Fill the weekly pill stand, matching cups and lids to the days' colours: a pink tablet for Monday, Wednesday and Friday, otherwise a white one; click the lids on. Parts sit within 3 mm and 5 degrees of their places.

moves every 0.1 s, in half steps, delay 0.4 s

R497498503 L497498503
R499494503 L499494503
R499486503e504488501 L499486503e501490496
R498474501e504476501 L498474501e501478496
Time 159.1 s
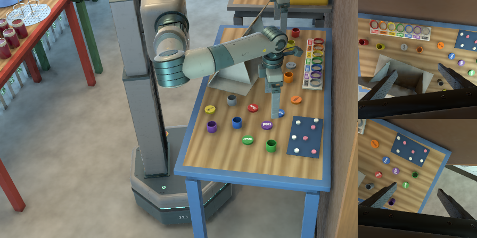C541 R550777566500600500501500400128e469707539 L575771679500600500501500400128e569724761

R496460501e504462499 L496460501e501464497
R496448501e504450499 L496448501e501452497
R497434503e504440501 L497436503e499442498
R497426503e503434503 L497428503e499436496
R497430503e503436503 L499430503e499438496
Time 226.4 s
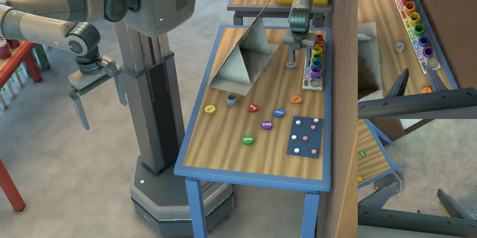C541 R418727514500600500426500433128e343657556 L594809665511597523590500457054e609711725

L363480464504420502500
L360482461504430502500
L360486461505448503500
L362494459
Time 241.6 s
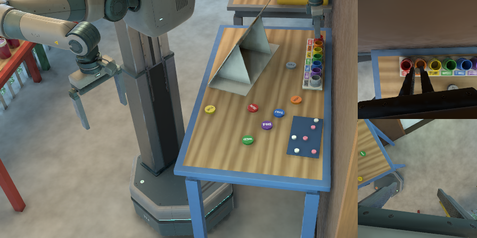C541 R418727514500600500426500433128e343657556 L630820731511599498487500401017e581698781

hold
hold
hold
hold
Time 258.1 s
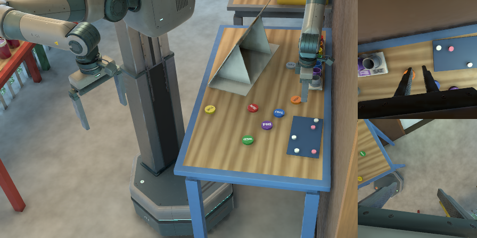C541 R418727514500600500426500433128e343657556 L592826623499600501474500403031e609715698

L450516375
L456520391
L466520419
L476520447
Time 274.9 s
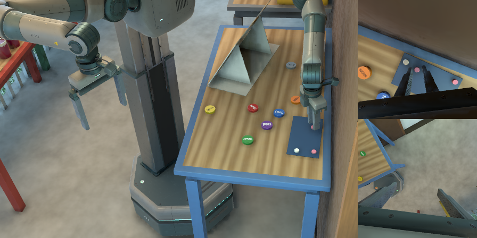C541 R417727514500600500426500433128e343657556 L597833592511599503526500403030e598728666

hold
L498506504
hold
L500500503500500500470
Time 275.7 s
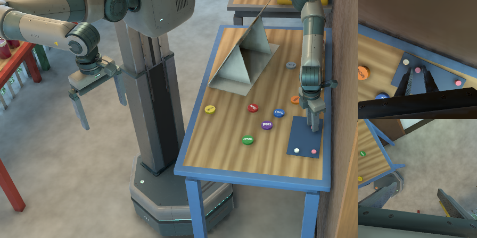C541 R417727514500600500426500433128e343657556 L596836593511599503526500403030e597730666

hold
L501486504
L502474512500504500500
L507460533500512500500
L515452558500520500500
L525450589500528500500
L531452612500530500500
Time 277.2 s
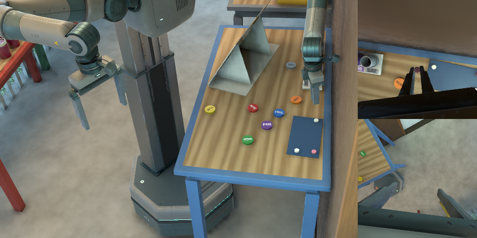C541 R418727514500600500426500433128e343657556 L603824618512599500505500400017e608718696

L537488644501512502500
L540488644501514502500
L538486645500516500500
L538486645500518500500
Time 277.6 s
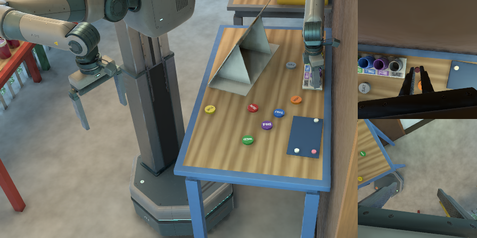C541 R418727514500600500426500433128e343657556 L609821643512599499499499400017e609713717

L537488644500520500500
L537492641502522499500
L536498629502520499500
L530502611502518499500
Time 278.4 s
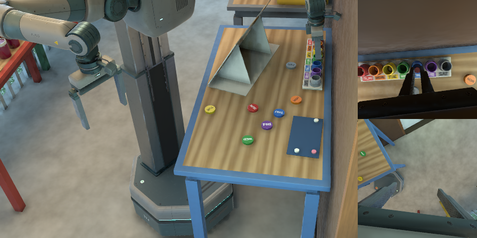C541 R418727514500600500426500433128e343657556 L620818685511599498482500402017e598704758

hold
hold
hold
hold
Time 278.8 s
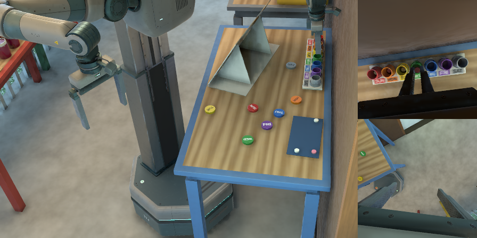C541 R418727514500600500426500433128e343657556 L624821698511599497475500403017e594703765

hold
L497498500
hold
hold
L499498498
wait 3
L497508503
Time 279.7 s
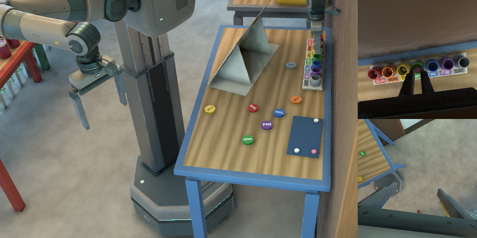C541 R418727514500600500426500433128e343657556 L624821699511599497475500403017e594703765

L497516503
L497522503
L498522501
L498516501
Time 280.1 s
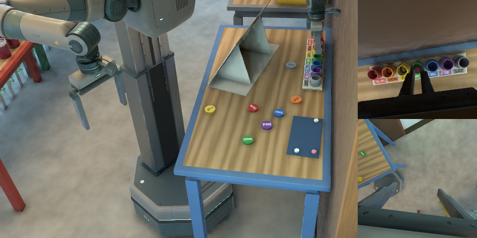C541 R418727514500600500426500433128e343657556 L624821699511599497475500403017e594703765

L498510501500500500515
L497504500500500500510
L497502500
hold
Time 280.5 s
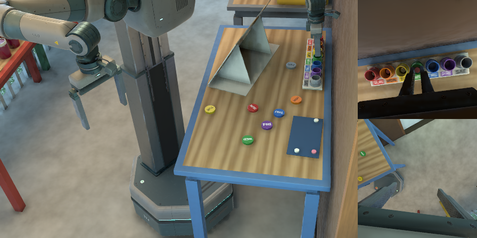C541 R418727514500600500426500433128e343657556 L624824699511599497475500403017e595704763

hold
hold
hold
hold
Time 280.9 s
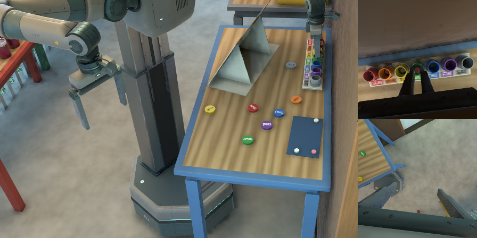C541 R418727514500600500426500433128e343657556 L624825699511599497475500403017e595704763

hold
hold
hold
L497494505500492500526
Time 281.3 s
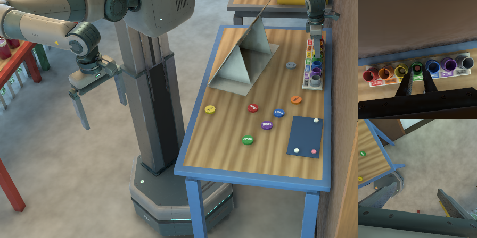C541 R418727514500600500426500433128e343657556 L624826699511599497475500403027e595704762

L496492508500480503500
L493490514500462506500
L490492516499446508500
L488496520501434510500e502496499
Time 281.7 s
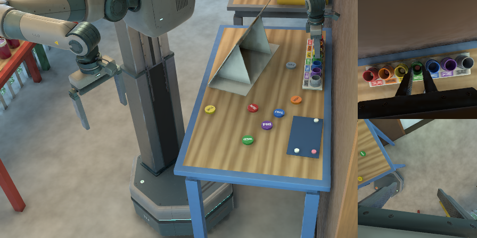C541 R418727514500600500426500433128e343657556 L624826699511599497475500403027e595704762

L487498524499426511500e502494499
L488498526499424511500
L488498526499426511500
L488498523498440510500
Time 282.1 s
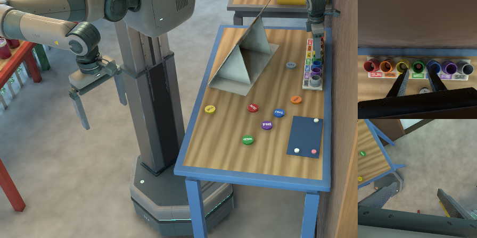C541 R418727514500600500426500433128e343657556 L623825700509600499491499400053e595704763

L489498517498456507500
L493504511498474504500
L497512505498486501500
L498522501
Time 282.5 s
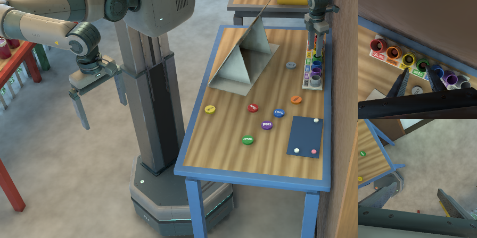C541 R418727514500600500426500433128e343657556 L621824704502600501536500407053e594703764

L497528500
L498532501
L498532501
L500526503
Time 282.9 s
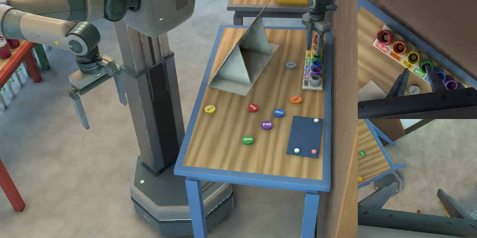C541 R418727514500600500426500433128e343657556 L620825706500600500549500413053e594703765

L501518502
L500510503
L497506503
L495502504
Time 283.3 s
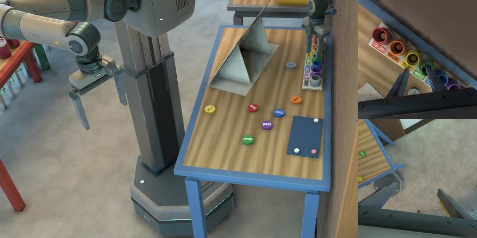C541 R418727514500600500426500433128e343657556 L620831706500600500550500414053e595705763

L494502505
hold
L494502505
L495500507
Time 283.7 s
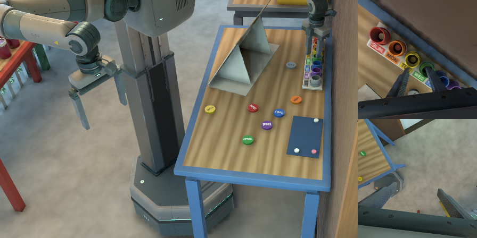C541 R418727514500600500426500433128e343657556 L620832706500600499550500414053e596706761

hold
L497494505
L498486504
L501468504
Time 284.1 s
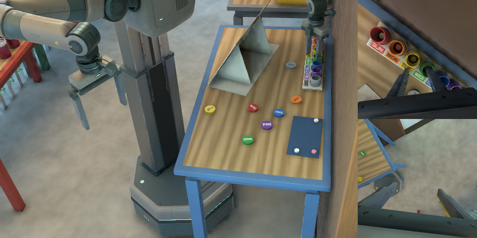C541 R418727514500600500426500433128e343657556 L620832706500600499550499414053e595706762

L503452503
L503454497
L504462489
L511478475
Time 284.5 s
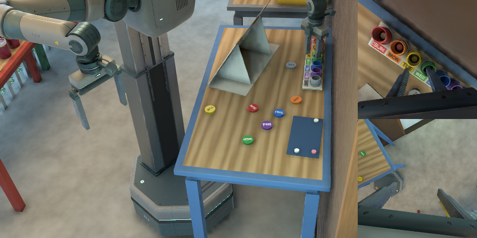C541 R418727514500600500426500433128e343657556 L619831706500600500550500414053e595705763

L519488463
L520496462
L517498467
hold
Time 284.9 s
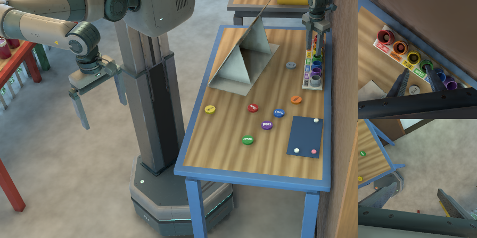C541 R418727514500600500426500433128e343657556 L620825706500600500550500414053e593703765

hold
hold
hold
L500500500
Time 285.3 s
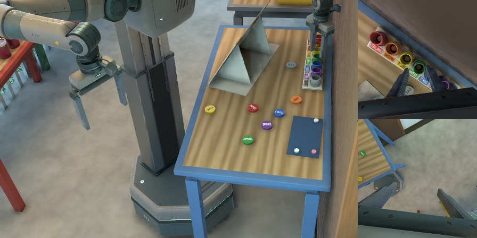C541 R418727514500600500426500433128e343657556 L623824700500600500550500413053e596704762

hold
L499500498
L494496490500502500500
L487492475500504500500
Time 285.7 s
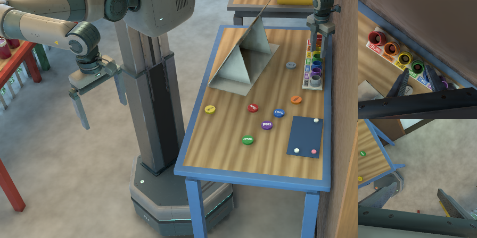C541 R418727514500600500426500433128e343657556 L624824699500600500550500414053e596704761

L477490444500510500500
L466492413500514500500e529510442
L458494384500520500500e538514418
L453496367500522500500e543516399
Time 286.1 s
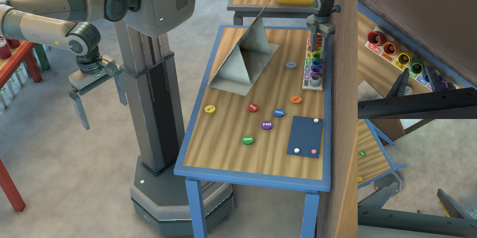C541 R418727514500600500426500433128e343657556 L623824698500600500550500413053e596705760

L447498362500524500500
L443498360500524500500
L444498362500526500500
L446496360500526500500
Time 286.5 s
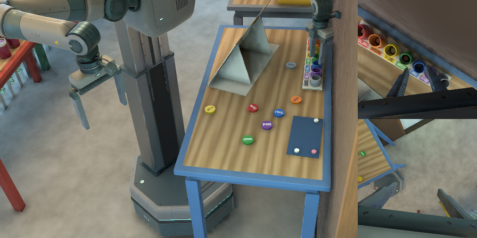C541 R418727514500600500426500433128e343657556 L618823685500600500543500410053e600706753

L447498359499528498500e523522369
L446502358499530498500e518518362
L444504359497532500500
L444504362498532501478
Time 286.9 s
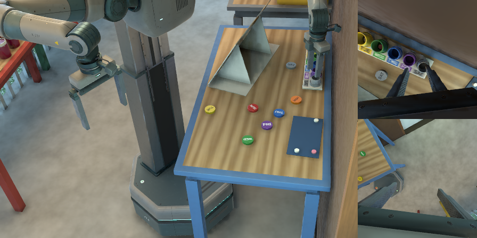C541 R418727514500600500426500433128e343657556 L611823665500600500532500405053e606709736

L445504363500530500500
L445504363500526500500
L446504360500522500500
L449504358497518500500
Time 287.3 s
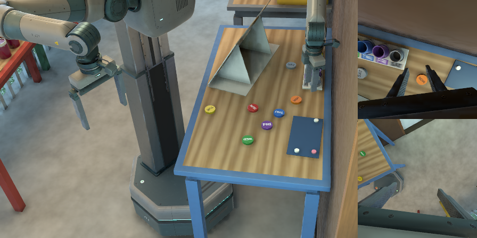C541 R418727514500600500426500433128e343657556 L602824639500600500514500401052e610713715

L450506357497514500500e464518358
L451506358499512498500e455518360
L448508361499510498500e447524362
L445512366499510498500e439528368
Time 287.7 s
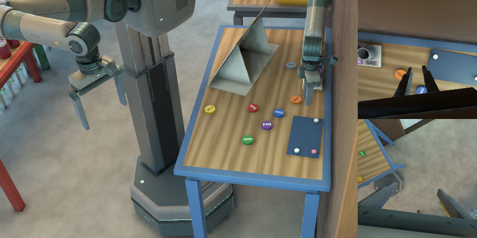C541 R418727514500600500426500433128e343657556 L595825620500600501501501400031e608716693

L443516367497508500500e432530372
L446516368498508501500
L453520375
L459522388499506498500
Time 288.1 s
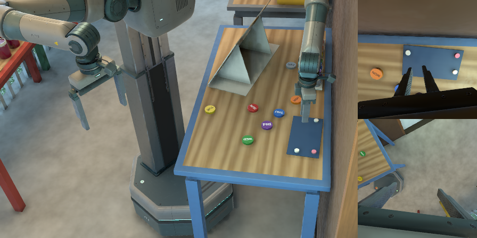C541 R417727514500600500426500433128e343657556 L587826597500600501493501400031e602719671

L470524418
L480522449
L492514475497502500500
hold
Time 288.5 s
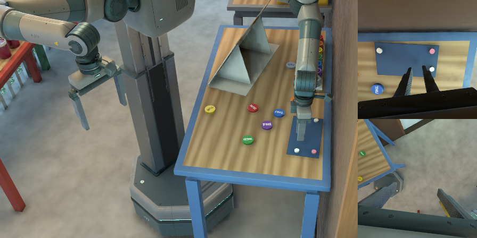C541 R417727514500600500426500433128e343657556 L578829573499600501489501401031e591724651

hold
hold
hold
hold
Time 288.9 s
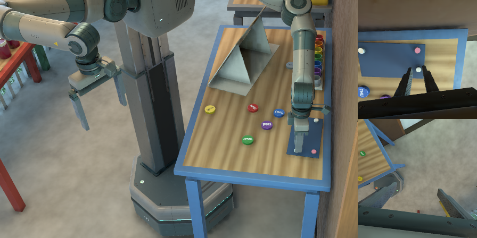C541 R417727514500600500426500433128e343657556 L575833564500600501487500401031e582728641

hold
hold
L502498506
hold
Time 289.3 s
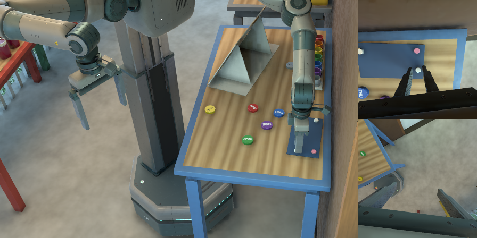C541 R417727514500600500426500433128e343657556 L575833564499600500487500401031e582728641

L501498504
hold
hold
L498506504
L495512504
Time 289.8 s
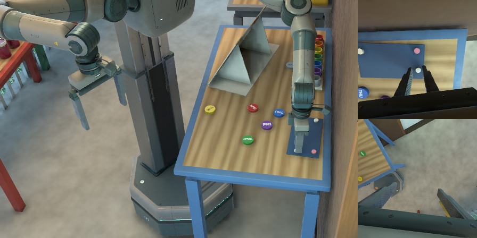C541 R417727514500600500426500433128e343657556 L575833564499600500487500401031e582728641

L494516505
L495516504
L495512504
L497506503
hold
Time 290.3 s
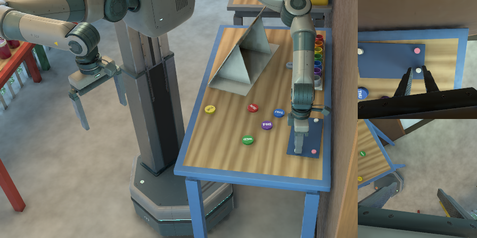C541 R417727514500600500426500433128e343657556 L575834564499600500487500401031e582729641

hold
L498498501500500500470
hold
hold
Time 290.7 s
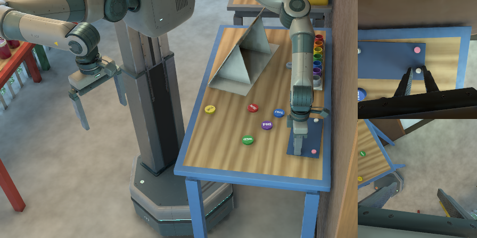C541 R417727514500600500426500433128e343657556 L574837564500600500487500401031e581731640

L500496503
hold
hold
hold
L500498503
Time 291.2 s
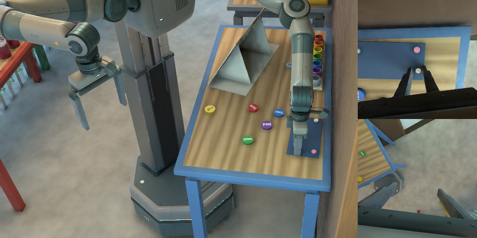C541 R417727514500600500426500433128e343657556 L574837564499600500487500401031e581731640

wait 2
L501488507
L504478515
L513466541
L524462569500502500500
L536462603
L546464623500504500500
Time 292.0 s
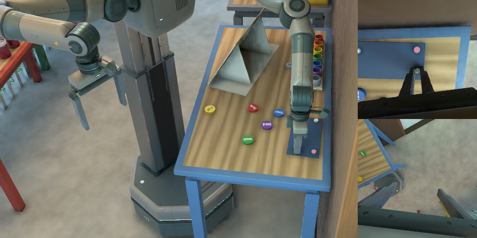C541 R417727514500600500426500433128e343657556 L574836564499600500487500401016e581730640

L552466637501504502500
L554472642501504502500
L554478645501504502500
L554484645501506502500
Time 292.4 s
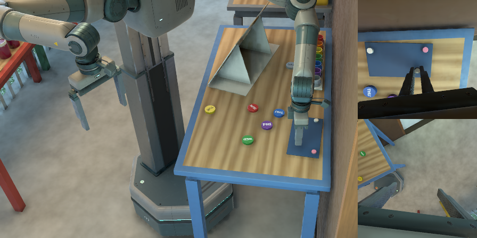C541 R417727514500600500426500433128e343657556 L577831572500600500486500401016e589726649

L557486646501506502500e546472626
L558486644501506502500e538470630
L557482646501506502500e531468630
L554480648500506500500e524468634
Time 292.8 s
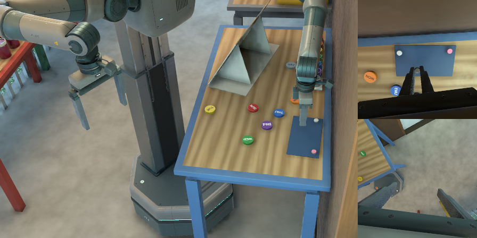C541 R418727514500600500426500433128e343657556 L586826594500600499484499401016e601720669

L552480647
L552482647500504500500
L554484642501504502500
L556488644501504502500
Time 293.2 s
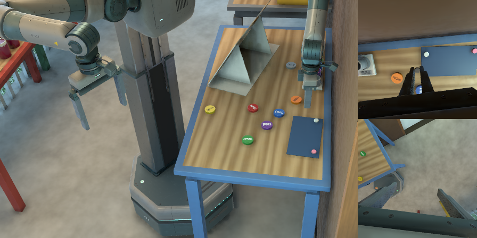C541 R417727514500600500426500433128e343657556 L595824617500600499481499402016e608715690

L556490644503504500500
L556492644502504499500
L553492644
L550494643500504500500e470476614
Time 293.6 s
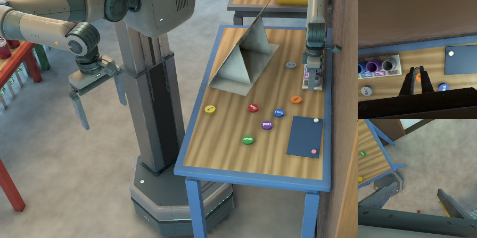C541 R417727514500600500426500433128e343657556 L603821640500600499478499402016e610711713

L546498636
L540502623
L530508595
L520512561502502499500
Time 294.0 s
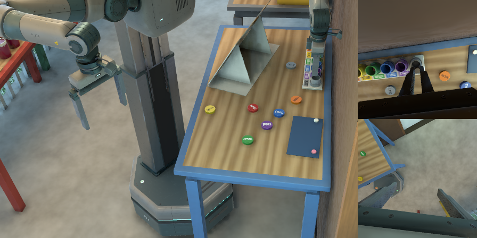C541 R418727514500600500426500433128e343657556 L611820659500600500476500403016e607707734

L510510534
hold
hold
hold
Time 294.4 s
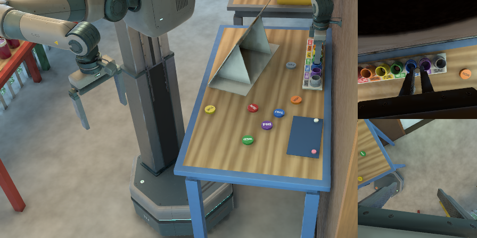C541 R418727514500600500426500433128e343657556 L619820682499600499475499403016e602704750

hold
L498508501
L500516500
L499520498
